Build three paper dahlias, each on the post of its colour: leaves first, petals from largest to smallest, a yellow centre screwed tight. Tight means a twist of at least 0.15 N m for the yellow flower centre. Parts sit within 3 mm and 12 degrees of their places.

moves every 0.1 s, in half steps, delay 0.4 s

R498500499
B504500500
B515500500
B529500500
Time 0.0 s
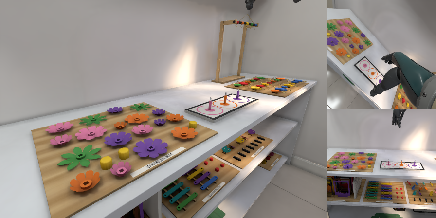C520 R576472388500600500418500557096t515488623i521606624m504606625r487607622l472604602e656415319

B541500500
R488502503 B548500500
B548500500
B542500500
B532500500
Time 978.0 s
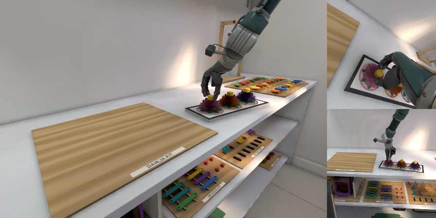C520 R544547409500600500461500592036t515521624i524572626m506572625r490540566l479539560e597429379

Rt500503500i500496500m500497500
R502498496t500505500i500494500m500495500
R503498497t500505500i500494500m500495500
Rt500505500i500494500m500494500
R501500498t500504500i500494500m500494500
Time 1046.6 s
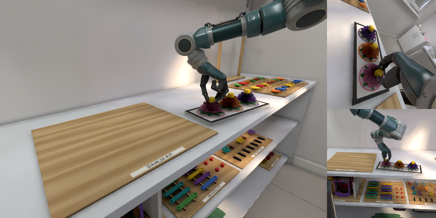C520 R543548402501600501600499497029t513526623i524570625m507571625r491543559l477540553e588477370

R501496498i500501500r500499503l500500502
R501494498t500510499i500497500m499497500r500499502l501500501
R502492496t499502500i500499500m500499500r500499502l501500501
R500488496t500506500i500497500m500498500
R499484497t501513497i499493499m500493498r500500498l500500498
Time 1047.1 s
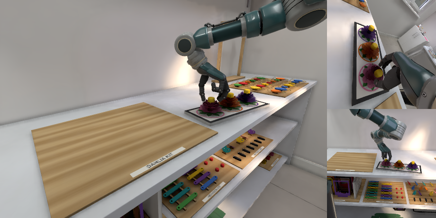C520 R543548402501600501600499497042t516517624i523575625m507574625r490541564l478539559e588477371

R499480497t500499500i500500501m500501500r500500501l500500501
R503480499m500502501r500500501l500500501
R506486501500498500500t499491502i501504501l500500501
R515490507500492500500
R523488513500488500500
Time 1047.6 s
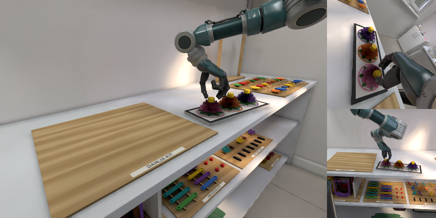C520 R543545402501600501600499497026t516529623i523570625m506569624r490540565l479539559e589476371

R533486519500484500500
R544486524499478502500
R552488530499474502500
R559492535500472500500
R563496540500470500500
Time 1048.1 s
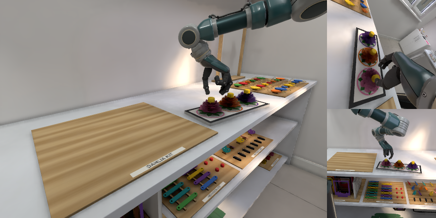C520 R548541405501600501600499505038t515520624i524573626m506573625r490540566l478539560e593469372

R565498540500468500500
R563496540500468500500
R560498538500468500500e453376531
R559496540500470500500
R563496541500470500500
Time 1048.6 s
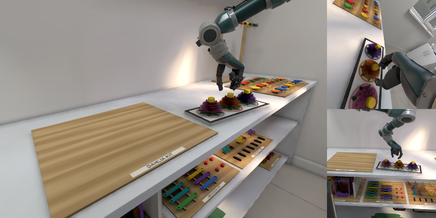C520 R562540414500600500596500529038t515520624i524573626m506573625r490540566l478539560e600451375

R562498537500470500500
R558504533500472500500
R547508528500476500500
R537512521500480500500
R527512514502486501500
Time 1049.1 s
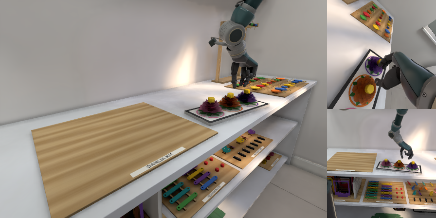C520 R580540426500600500582500557038t515520624i524573626m506573625r490540566l478539560e590420382

R519508506502492501500
R510504502500496500500
hold
hold
hold
